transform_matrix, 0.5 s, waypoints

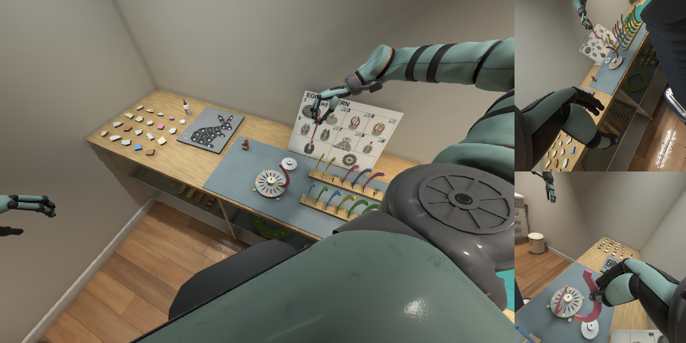R 386 -408 348, -26 34 -90, 76 65 3, 1, tips 12 34 105, 18 47 106, 3 48 105. L 383 365 335, 0 -2 -100, -34 94 -2, 46, tips 12 -10 104, 18 -69 106, 3 -69 106. Base. Head -25 55. Camera 58 -31 710, 52 -24 -82, -42 -91 0
right matrix: -0.594 0.763 -0.255 0.386 0.682 0.646 0.344 -0.408 0.427 0.030 -0.904 0.348; gripper: 0.001; thumb: 0.012 0.034 0.105; index: 0.018 0.047 0.106; middle: 0.003 0.048 0.105
left matrix: -0.940 -0.342 0.002 0.383 -0.342 0.940 -0.015 0.365 0.003 -0.015 -1.000 0.335; gripper: 0.046; thumb: 0.012 -0.010 0.104; index: 0.018 -0.069 0.106; middle: 0.003 -0.069 0.106
base: 0.000 0.000 0.000
head: -0.438 0.959

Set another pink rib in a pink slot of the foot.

right matrix: -0.593 0.765 -0.249 0.457 0.684 0.642 0.346 -0.326 0.425 0.035 -0.905 0.311; gripper: 0.000; thumb: 0.013 0.038 0.103; index: 0.018 0.044 0.105
left matrix: -0.940 -0.342 0.003 0.383 -0.342 0.940 -0.015 0.366 0.002 -0.016 -1.000 0.334; thumb: 0.013 -0.010 0.104
